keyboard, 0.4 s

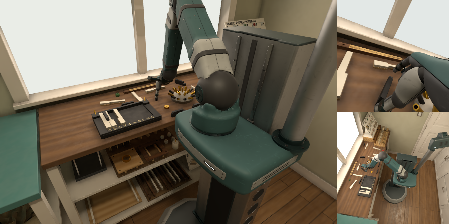R -69 526 1054, -29 95 15, 1 -16 99, 59, tips 15 -4 124, 15 97 126, 6 44 74. Base. Camera 574, 0 54 84, 100 0 0

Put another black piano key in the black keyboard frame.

> d2 f18 w1 x1
